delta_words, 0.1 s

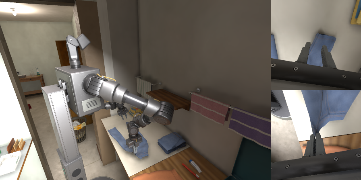R -37 747 781, 3 100 4, 85 -5 52, 3. L -159 786 1320, 16 97 17, 89 -22 40, 31. Base. Camera 874, -2 33 94, 100 5 0

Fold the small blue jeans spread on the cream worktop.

R right 0 open 2 L left 27 down 5 near 20 tipnear 1 ccw 1 tipleft 2 B500500500
